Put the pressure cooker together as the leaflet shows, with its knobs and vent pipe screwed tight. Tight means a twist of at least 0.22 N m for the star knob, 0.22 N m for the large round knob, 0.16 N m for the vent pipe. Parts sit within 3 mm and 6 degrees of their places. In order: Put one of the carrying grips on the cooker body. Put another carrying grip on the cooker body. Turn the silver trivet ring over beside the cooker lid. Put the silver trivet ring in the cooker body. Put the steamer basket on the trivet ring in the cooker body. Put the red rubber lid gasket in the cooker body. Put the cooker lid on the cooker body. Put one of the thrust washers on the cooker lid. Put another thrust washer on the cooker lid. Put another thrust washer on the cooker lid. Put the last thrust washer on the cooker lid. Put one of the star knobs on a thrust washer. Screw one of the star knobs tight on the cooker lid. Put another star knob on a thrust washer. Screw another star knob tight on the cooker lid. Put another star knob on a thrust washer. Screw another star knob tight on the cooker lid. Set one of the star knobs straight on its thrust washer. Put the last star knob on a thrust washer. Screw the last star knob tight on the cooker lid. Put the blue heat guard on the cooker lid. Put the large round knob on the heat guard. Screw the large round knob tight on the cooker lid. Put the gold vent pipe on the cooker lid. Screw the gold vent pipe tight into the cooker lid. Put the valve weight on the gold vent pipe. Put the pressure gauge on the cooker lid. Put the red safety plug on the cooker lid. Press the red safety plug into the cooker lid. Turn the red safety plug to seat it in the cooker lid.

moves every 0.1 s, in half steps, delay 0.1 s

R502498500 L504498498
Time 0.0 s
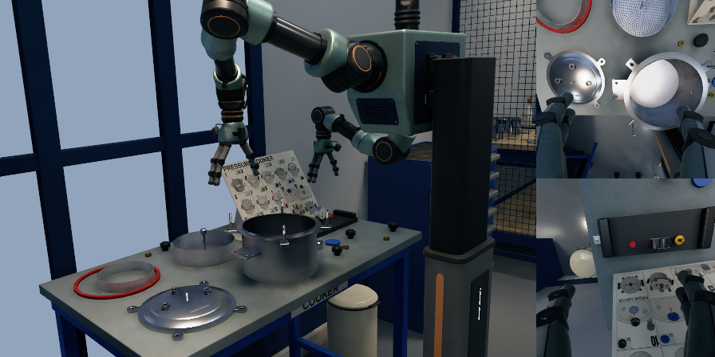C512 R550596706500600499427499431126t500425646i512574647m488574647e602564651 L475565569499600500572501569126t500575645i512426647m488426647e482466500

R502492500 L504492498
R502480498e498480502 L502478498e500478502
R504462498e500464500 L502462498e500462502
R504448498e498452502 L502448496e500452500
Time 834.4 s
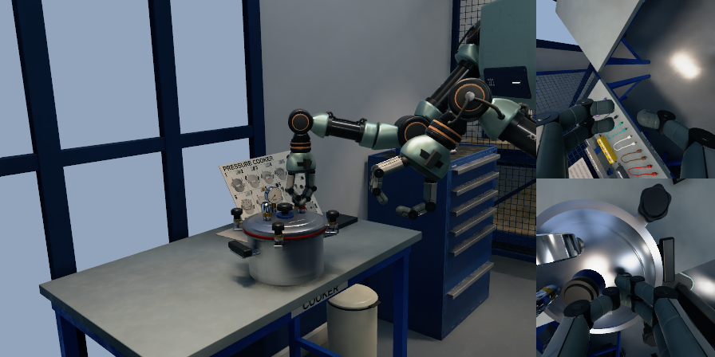C512 R520590586499600502591500542000t500498642i512495642m488495643e601543585 L554563462442581504581558495025t500522630i512480631m488480630e652552430

Rt500514492i500490496
Rt500510495i500498499m500498499
Rt500488507i500515507m500515507
Rt500482509i500517508m500517508
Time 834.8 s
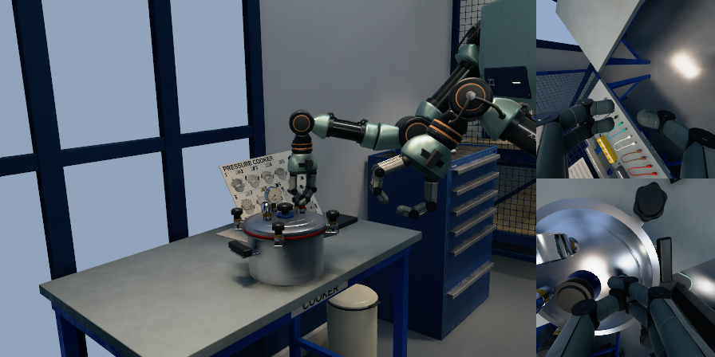C512 R522591587500600502591499542000t500510637i512488640m488488639e601543585 L555562462441581504581559495025t500522630i512480631m488480630e652552430

Ri500514506
Rt500511494i500492495m500493495
Rt500516491
Rt500494502i500505502m500505502
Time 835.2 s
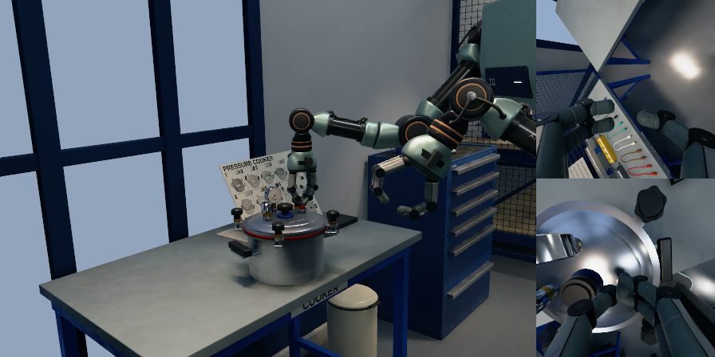C512 R521590586499600502591500542000t500502642i512497643m488496643e601542585 L555563462442581504581559495025t500522630i512480631m488480630e652552430

hold
Rt500489505i500509504m500509505
Rt500508495i500494496m500495497
Rt500502499i500498499m500499499
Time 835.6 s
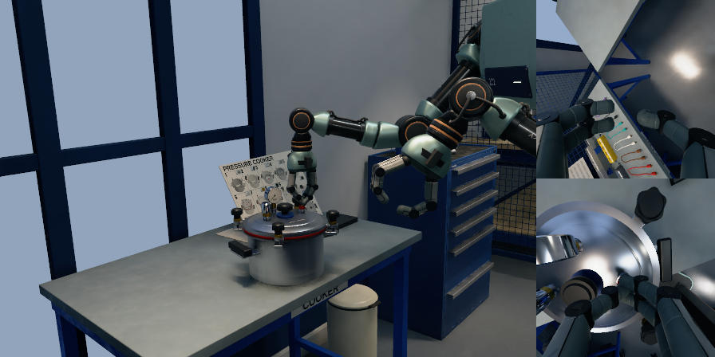C512 R521590587499600502591500542000t500497644i512500645m488500645e601542585 L555562462441581504581559495025t500522630i512480631m488480630e652552430

Rt500493502i500505502m500505502
Rt500501499i500499500m500498500
Rt500513492i500490495m500490495
Ri500487493m500487493
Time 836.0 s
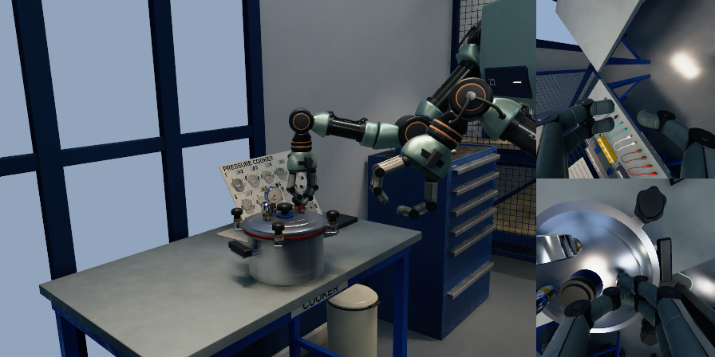C512 R521590587500600502591500542000t500499642i512499644m488498644e601543585 L555563462442581504581559495025t500522630i512480631m488480630e652552430

Rt500511494i500491495m500491495
Rt500495503i500503502m500503502
Rt500486508i500511506m500511506
Rt500481509i500514507m500515507
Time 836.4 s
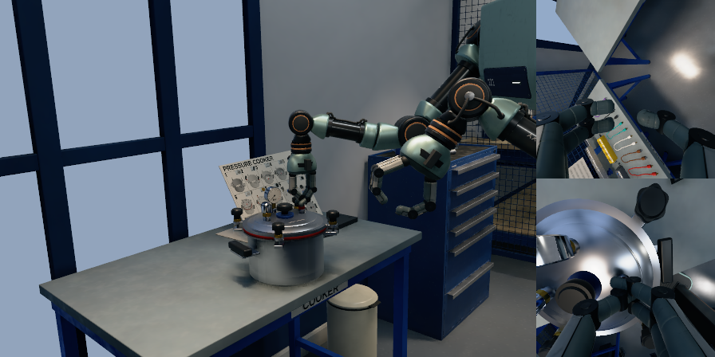C512 R521591587500600502591499542000t500509638i512491640m488491640e601543585 L554563462442581504581558495025t500522630i512480631m488480630e652552430

Rm500512505
Rt500511493i500491495m500491495
Rt500517491i500487493m500487493
Rt500494502i500504502m500504502
